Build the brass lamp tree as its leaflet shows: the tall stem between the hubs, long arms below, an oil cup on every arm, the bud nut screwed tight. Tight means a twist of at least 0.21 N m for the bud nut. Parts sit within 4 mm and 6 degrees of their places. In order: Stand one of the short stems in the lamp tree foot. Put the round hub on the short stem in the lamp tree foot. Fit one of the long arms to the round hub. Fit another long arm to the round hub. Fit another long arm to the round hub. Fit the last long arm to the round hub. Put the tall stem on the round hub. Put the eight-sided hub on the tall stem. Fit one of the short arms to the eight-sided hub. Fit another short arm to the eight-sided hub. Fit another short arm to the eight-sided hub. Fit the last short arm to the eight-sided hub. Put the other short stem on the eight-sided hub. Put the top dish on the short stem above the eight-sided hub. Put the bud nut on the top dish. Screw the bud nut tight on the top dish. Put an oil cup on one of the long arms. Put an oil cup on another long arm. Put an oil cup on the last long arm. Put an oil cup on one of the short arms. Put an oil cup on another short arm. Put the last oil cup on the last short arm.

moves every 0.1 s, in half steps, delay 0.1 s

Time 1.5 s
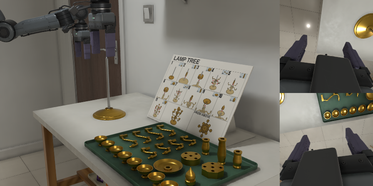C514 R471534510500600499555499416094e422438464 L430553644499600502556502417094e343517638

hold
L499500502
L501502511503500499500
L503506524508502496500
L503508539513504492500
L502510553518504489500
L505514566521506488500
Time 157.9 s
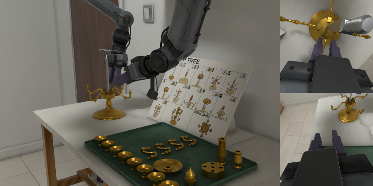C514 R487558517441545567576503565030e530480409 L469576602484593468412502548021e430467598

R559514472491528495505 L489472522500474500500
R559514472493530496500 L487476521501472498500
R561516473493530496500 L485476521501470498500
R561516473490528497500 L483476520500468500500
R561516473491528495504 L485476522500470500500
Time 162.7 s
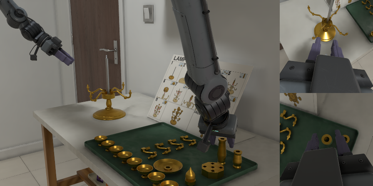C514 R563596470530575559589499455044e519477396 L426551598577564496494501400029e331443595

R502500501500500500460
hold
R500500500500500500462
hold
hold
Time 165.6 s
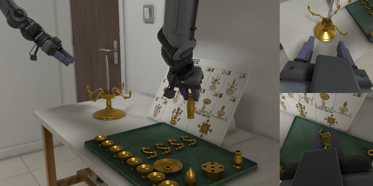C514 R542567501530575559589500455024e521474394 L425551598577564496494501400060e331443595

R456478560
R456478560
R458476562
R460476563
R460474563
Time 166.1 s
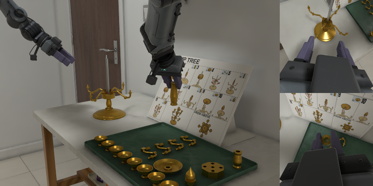C514 R531561517530575559589500455024e515483400 L426551598577564496494501400060e331443595

R458476560e479540542
R458474562502498501500
R458470560502494501500
R455468557500490500500
R455466557501486498500
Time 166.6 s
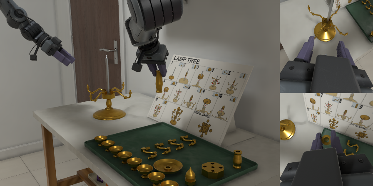C514 R518553535527575560591500459024e508496413 L426551598577564496494501400060e331443595

R457462558501484498500
R456462555500482500500
R456460555500482500500
R456460555500482500500
R456462555502482501500
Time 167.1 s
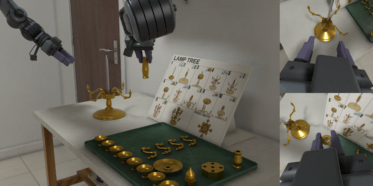C514 R506542551518575564597499474024e506503426 L426551598577564496494501400060e331443595

R456462555502482501500
R456462555500482500500
R456462555500482500500
R456462555500484500500
R456462553500484500500
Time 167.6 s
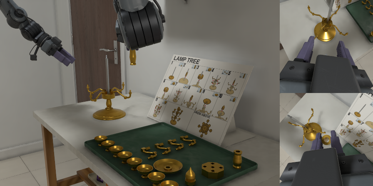C514 R493532567507575566600499491024e500508443 L426551598577564496494501400060e331443595

R454462553500482500500
R454464555500484500500
R452470554500486500500
R450480554500490500500
R445490554
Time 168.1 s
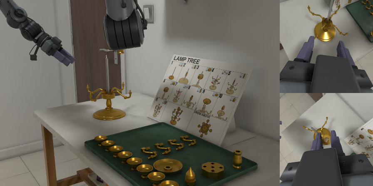C514 R480524583498575566600499505024e491510461 L425551598577564496494501400060e331443595

R445496554502498501500
R449502551
R455508543
R465510533
R479510521
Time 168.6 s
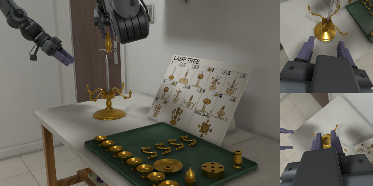C514 R468525595497574567600499506024e495507474 L425551598577564496494501400060e331443595

R491508508
R497506501
hold
hold
hold
R503500499
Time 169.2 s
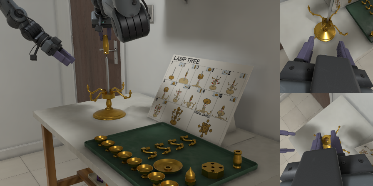C514 R466527597497574567600499506024e495506477 L426551598577564496494501400060e331443595

R503502497
R501504496
R501506498
R500508500
R500508500
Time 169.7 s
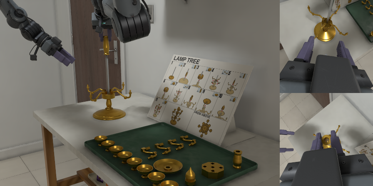C514 R466528597497574567600499506024e495506476 L426551598577564496494501400060e331443595

R500506500
R500508500
R500508500e506498502
R500508500
R500506500
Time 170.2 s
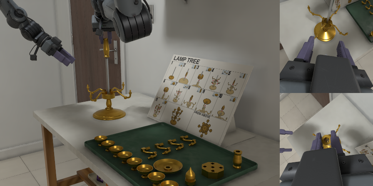C514 R466530597497574567600499506024e496506476 L425551598577564496494501400060e331443595

R500508500
R500508500
R502508501
R503508499
R501508498
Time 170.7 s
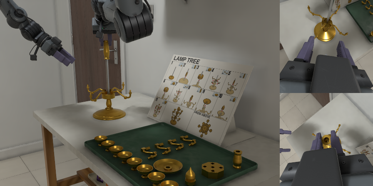C514 R466533597497574567600499506024e497506475 L425551598577564496494501400060e331443595

R501508498
R500510500
R500510500
R500510500
R501510498
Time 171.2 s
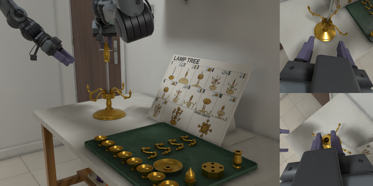C514 R466536597497574567600499506024e497506475 L426551598577564496494501400060e331443595

R501510498
R500510500
R500510500
R500510500
R500510500
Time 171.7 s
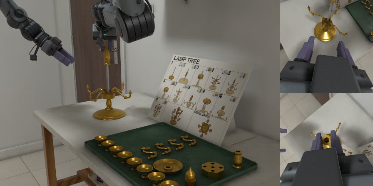C514 R466539596497574567600499506024e498506474 L426551598577564496494501400060e331443595

R500510500
R500510500
R500510500
R500510500
R500510500
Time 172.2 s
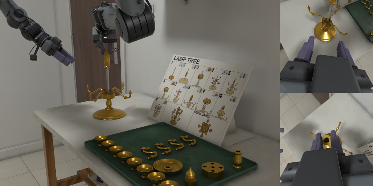C514 R466542597497574567600499506024e498506474 L426551598577564496494501400060e331443595

R501510498
R501510498
R501512498
R501512498
R501510498
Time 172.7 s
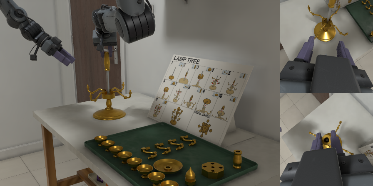C514 R466545597497574567600499506024e498506474 L425551598577564496494501400060e331443595

R501510498
R501510498
R501512498
R501512498
R501510498
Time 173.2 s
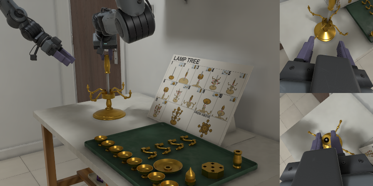C514 R466548597497574567600499506024e498506474 L425551598577564496494501400060e331443595

R501510498
R501512498
R501512498
R501510498
R501510498
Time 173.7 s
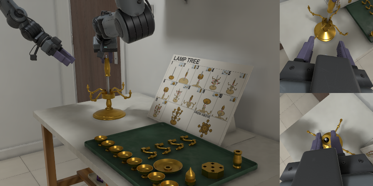C514 R466552597497574567600499506024e498506474 L425551598577564496494501400060e331443595

R501510496
R501510496
R501510496
R501510496
R501512496
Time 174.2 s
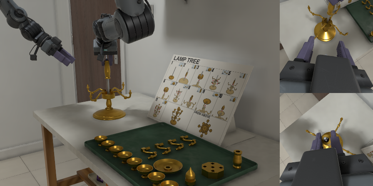C514 R466555597497574567600499506024e498506474 L425551598577564496494501400060e331443595

R501512498
R501512496
R501510496
R501510496
R501512496
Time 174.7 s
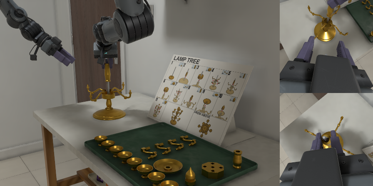C514 R466558597497574567600499506024e497506474 L425551598577564496494501400060e331443595

R501512496
R501512496
R501512496
R501512496e505498506
R501512496
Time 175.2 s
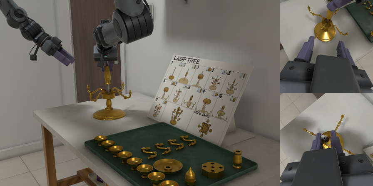C514 R466561597497574567600499506024e497506474 L425551598577564496494501400060e331443595

R503512497
R501512496
R501512498
R501510498
R503510499498500499500
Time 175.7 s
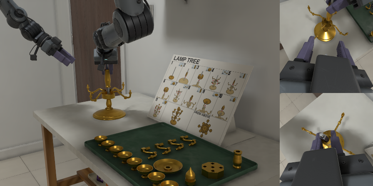C514 R466564597497574567600499506024e497506475 L425551598577564496494501400060e331443595

R503510499
R501510498
R501510498
R501510498
R501510498
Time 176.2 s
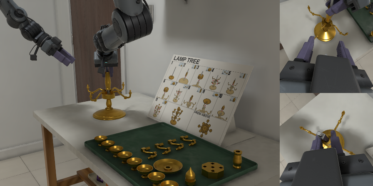C514 R466567597497574567600499506024e496506476 L425551598577564496494501400060e331443595

R501510498
R501508496
R501506496
R501508496
R501508496
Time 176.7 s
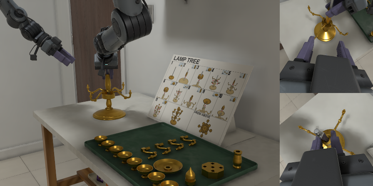C514 R466569597497574567600499506024e496506476 L425551598577564496494501400060e331443595

hold
R501504496
hold
R501504496
R501504496
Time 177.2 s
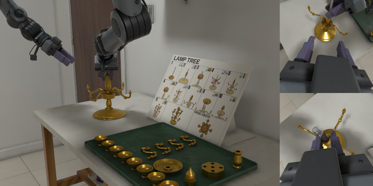C514 R466571597497574567600499506024e495506476 L425551598577564496494501400060e331443595

R501504496
R501504496
R501506496
R501508496
R501500498
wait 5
R501500498500500500520
hold
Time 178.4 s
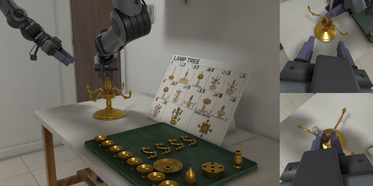C514 R466571597497574567600499506023e495506476 L425551598577564496494501400060e331443595

hold
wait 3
R500500500
hold
hold
R501498498
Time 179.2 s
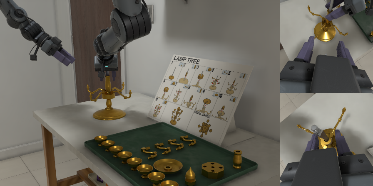C514 R466571596497574567600499506043e495506476 L426551598577564496494501400060e331443595

R499498496
R502494488
R502488480
R506484468
R507480458500500500504
